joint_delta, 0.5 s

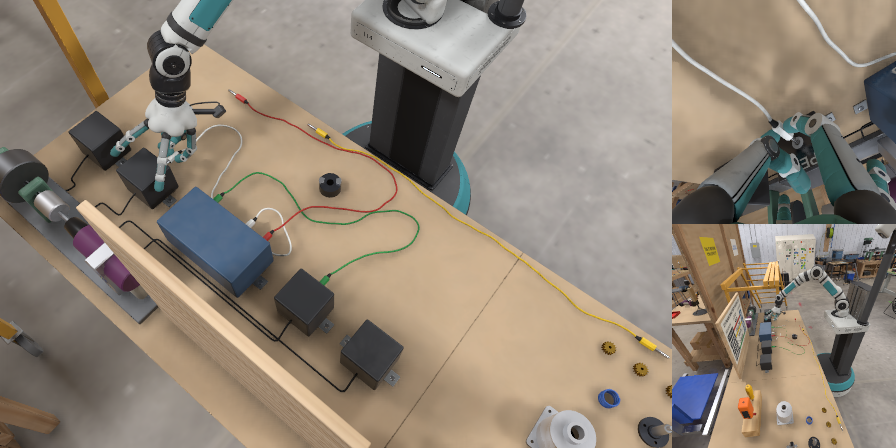R joints 21 37 93 11 34 -29, 679 -204 46, 30 0 -95, 95 0 30, 158, tips 0 28 99, 12 -5 145, 69 96 129, -69 95 130, -12 -4 145. Torso joints 673. Base. Camera 1000 504 1008, -38 -29 -88, -63 78 1

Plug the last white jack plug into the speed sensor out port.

R498506489498504504500i498499499m499499501r500499500l502499498 B500500500
